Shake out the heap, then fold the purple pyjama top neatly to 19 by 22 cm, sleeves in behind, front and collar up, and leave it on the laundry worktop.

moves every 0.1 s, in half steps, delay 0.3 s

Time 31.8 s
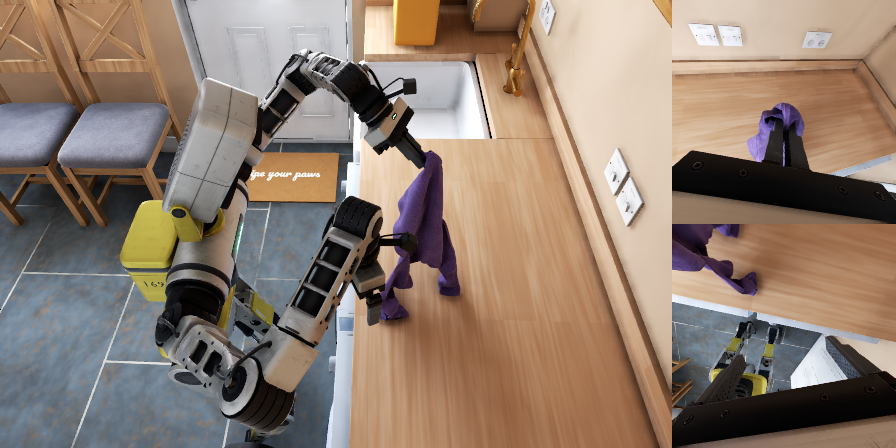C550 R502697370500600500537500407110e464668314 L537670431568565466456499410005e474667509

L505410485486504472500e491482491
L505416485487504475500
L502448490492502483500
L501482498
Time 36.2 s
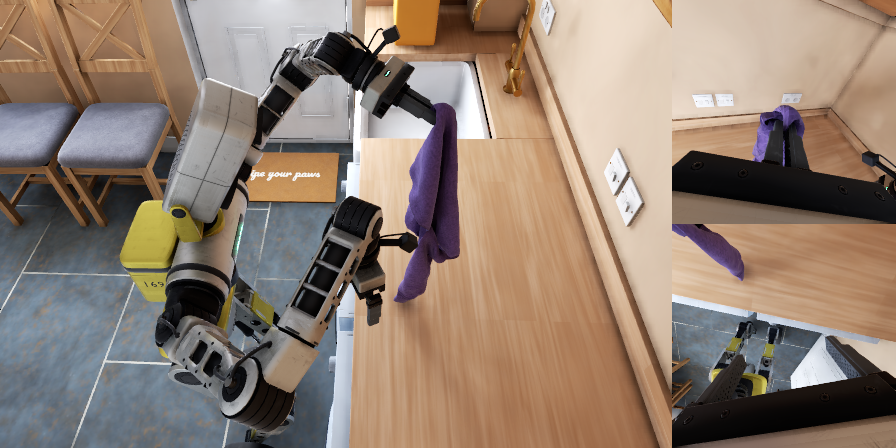C550 R502697370500600500537500407110e464669314 L539640426583535456453500412005e472661506

hold
hold
hold
hold
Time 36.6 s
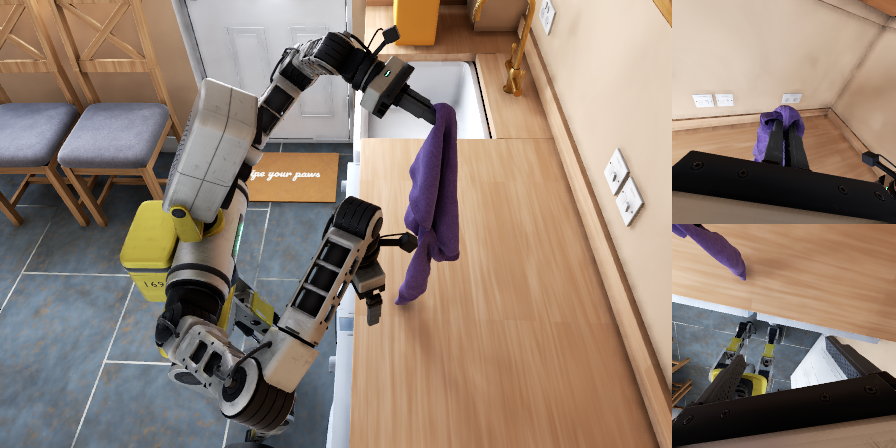C550 R502697370500600500537500407110e464669314 L539640426583535456453500412005e472661506

hold
R503498497512504503500 L503466499497500492500
R507496494523508504500 L507434499493500486500
R507496490530510502500 L506418496492500483500
R507496490530510502500 L505418498490500483500
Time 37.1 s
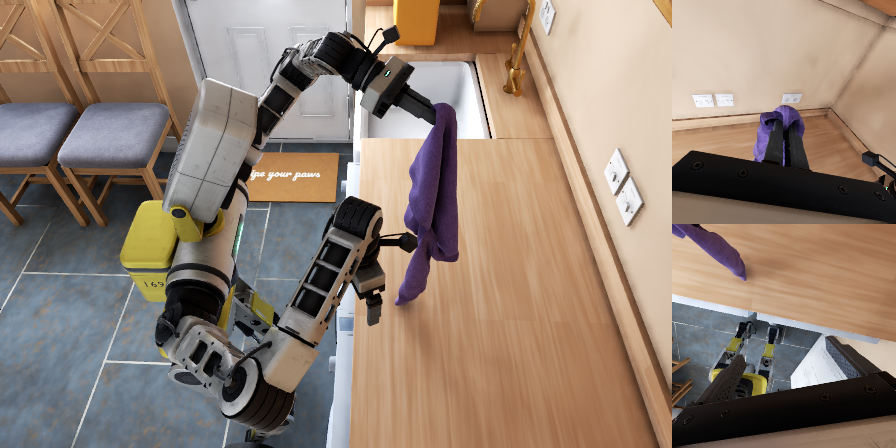C550 R502697370500600501537501407110e464669314 L539639426583534456453500412005e472661505

R508496493529508504500 L506420501490500483500e492478479
R509494495529508504500 L508420501491500485500
R508494493527510503500 L505420498491500485500
R509494491527510503500e480520476 L505426498492500483500
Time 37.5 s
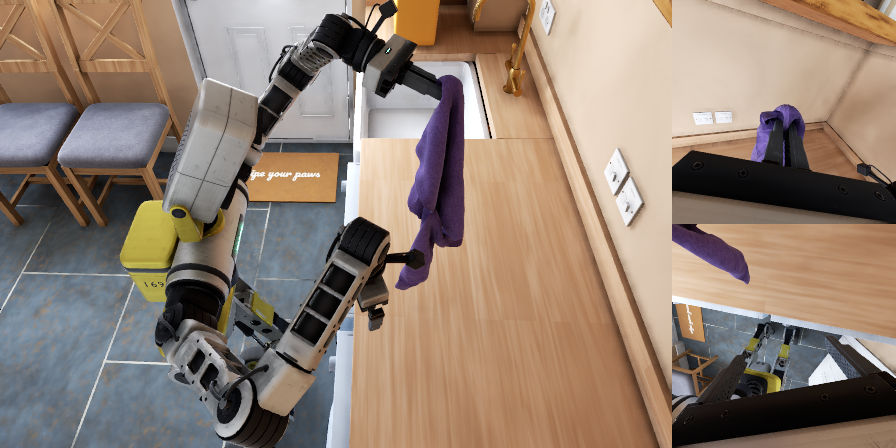C550 R503696369499598520531519407110e462674308 L540624425586523454453500412005e472658501

R509494491529508504500e480520476 L502452501
R508492493530508502500
R508492493530510502500
R509492491529510504500
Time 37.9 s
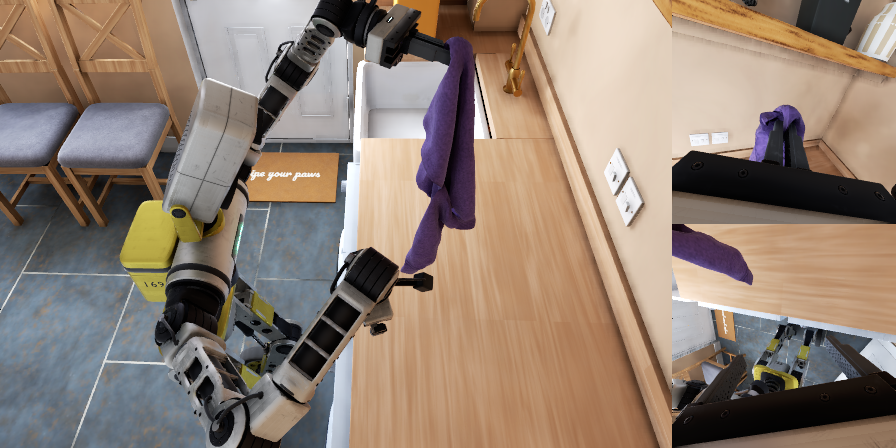C550 R505695367498591542523542412110e457680302 L542606425588510453453500412005e470653494

R509492491527508503500
R509492491527508503500
R509492491529508504500
R509492491529508504500
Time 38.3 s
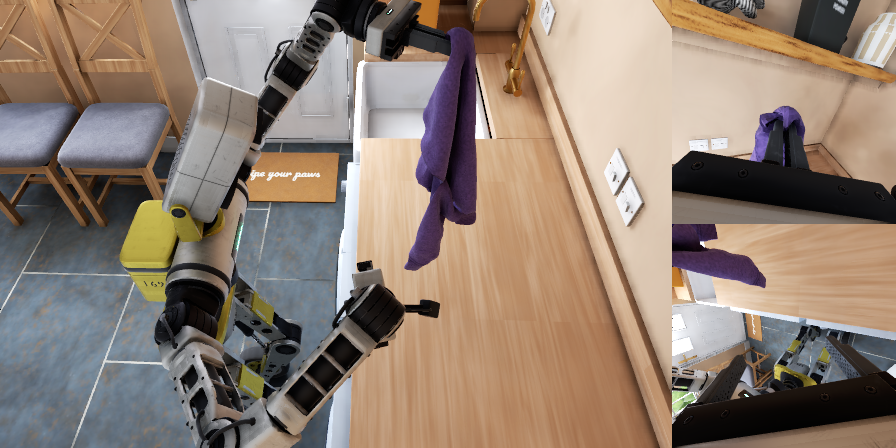C550 R507693365499581559517558421110e454684298 L542605425588509453453500412005e470653494

R509492491529510504500
R511490490529510504500
R509490489528508502500
R509490489528508502500
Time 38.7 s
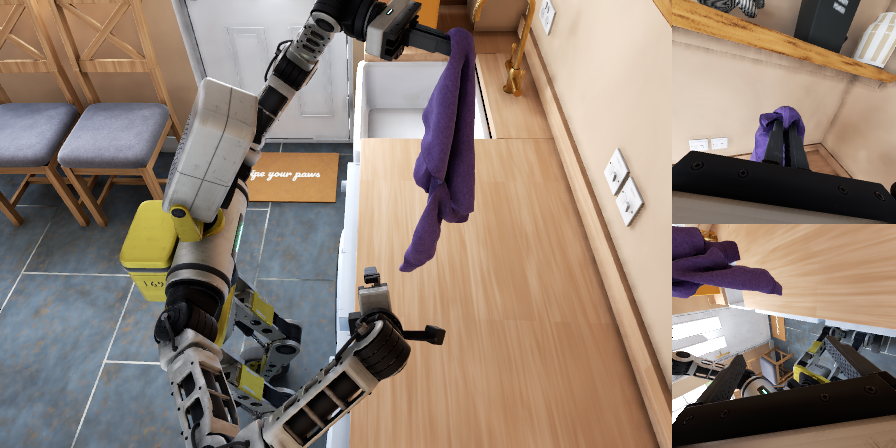C550 R509691363502564576510576436110e450691294 L542605425588509453453500412005e470653494

R509490489529510504500
R509490489529510504500
R509490489527508503500
R510490487527508503500
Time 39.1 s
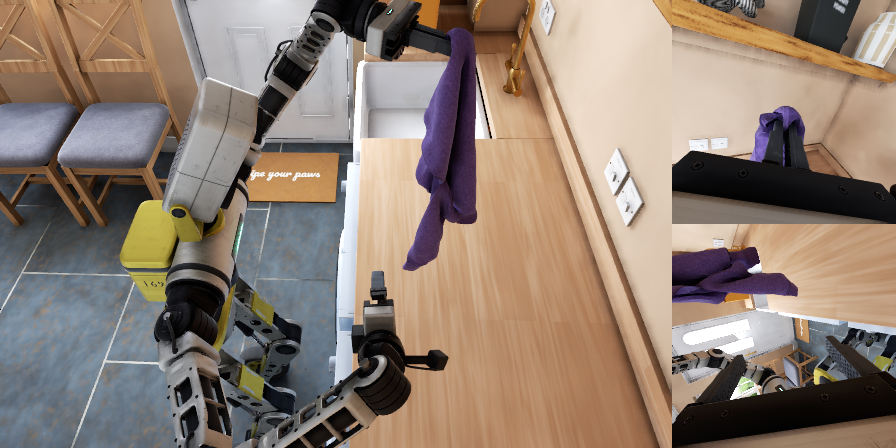C550 R511689361506547588504588453110e446696291 L542605425588509453453500412005e470653494

R510490487529510504500
R509490489527508503500
R506494492517506501500
hold
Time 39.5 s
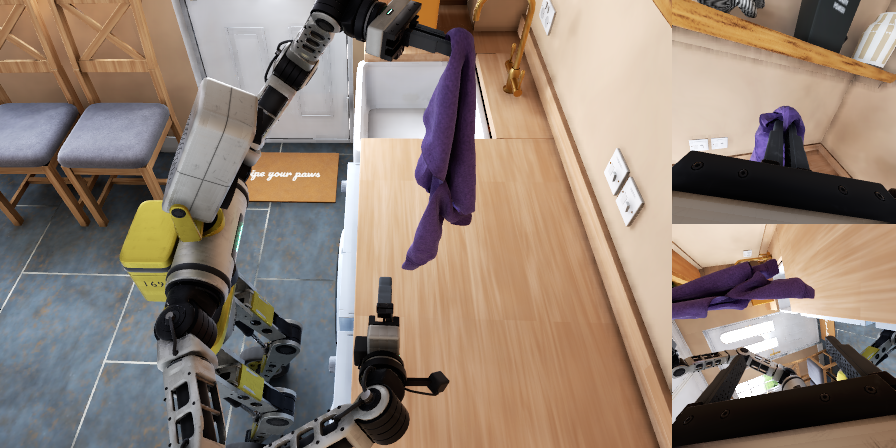C550 R513687358511527595499596472110e442700289 L542605425588509453453500412005e470653494

hold
hold
L502554514
L502610529e504558589
